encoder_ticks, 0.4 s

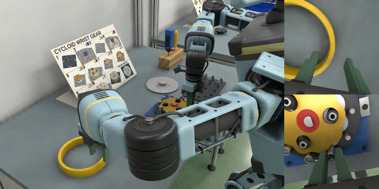R joints 119 11 -109 118 -92 70 -74, 326 -2 64, 0 1 -100, 0 -100 -1, 15. L joints 120 70 -113 102 -90 75 -60, 458 431 67, 0 0 -100, -100 0 0, 47. Torso joints 453. Base. Camera 12 855 688, 46 -70 -54, -84 -54 0
3399,2176,802,3396,1003,2848,1209,15,3416,2848,764,3203,1026,2906,1370,47,453,0,0,2048

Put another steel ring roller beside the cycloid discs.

3393,2175,796,3393,995,2846,1210,0,3416,2848,764,3203,1026,2906,1371,47,453,0,0,2048
